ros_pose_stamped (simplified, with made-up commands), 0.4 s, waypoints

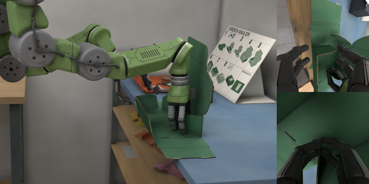R 566 -55 17, 8 -2 -100, 55 83 3, 0, tips 18 -1 144, 18 8 145, -18 -5 141, -18 -17 142. L 463 136 83, 60 -2 -80, 80 -3 60, 69, tips 19 43 147, 18 -43 146, -18 -42 146, -18 42 146. Base. Camera 94 -1412 531, 22 94 -27, 97 -22 5
right_pose: {position: {x: 0.5655, y: -0.0547, z: 0.0170}, orientation: {x: 0.288, y: 0.957, z: 0.002, w: 0.041}}
right_gripper: {position: 0.0000}
right_thumb: {thumb_x: 0.0182, thumb_y: -0.0010, thumb_z: 0.1441}
right_index: {index_x: 0.0184, index_y: 0.0078, index_z: 0.1447}
right_middle: {middle_x: -0.0184, middle_y: -0.0050, middle_z: 0.1408}
right_ring: {ring_x: -0.0184, ring_y: -0.0175, ring_z: 0.1424}
left_pose: {position: {x: 0.4627, y: 0.1357, z: 0.0825}, orientation: {x: 0.683, y: 0.657, z: 0.222, w: 0.230}}
left_gripper: {position: 0.0694}
left_thumb: {thumb_x: 0.0185, thumb_y: 0.0428, thumb_z: 0.1467}
left_index: {index_x: 0.0184, index_y: -0.0426, index_z: 0.1465}
left_middle: {middle_x: -0.0184, middle_y: -0.0424, middle_z: 0.1465}
left_ring: {ring_x: -0.0184, ring_y: 0.0424, ring_z: 0.1465}
base: {forward: 0.0000, left: 0.0000, turn_left: 0.000}

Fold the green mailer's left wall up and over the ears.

right_pose: {position: {x: 0.5580, y: -0.0601, z: -0.0058}, orientation: {x: 0.283, y: 0.958, z: -0.012, w: 0.037}}
right_thumb: {thumb_x: 0.0183, thumb_y: 0.0265, thumb_z: 0.1246}
right_index: {index_x: 0.0184, index_y: -0.0361, index_z: 0.1135}
right_middle: {middle_x: -0.0184, middle_y: -0.0337, middle_z: 0.1176}
right_ring: {ring_x: -0.0184, ring_y: 0.0148, ring_z: 0.1253}
left_pose: {position: {x: 0.4503, y: 0.1898, z: 0.0739}, orientation: {x: 0.603, y: 0.692, z: 0.296, w: 0.266}}
left_gripper: {position: 0.0698}
left_thumb: {thumb_x: 0.0185, thumb_y: 0.0423, thumb_z: 0.1466}
left_index: {index_x: 0.0184, index_y: -0.0424, index_z: 0.1463}
left_middle: {middle_x: -0.0184, middle_y: -0.0426, middle_z: 0.1464}
left_ring: {ring_x: -0.0184, ring_y: 0.0425, ring_z: 0.1464}
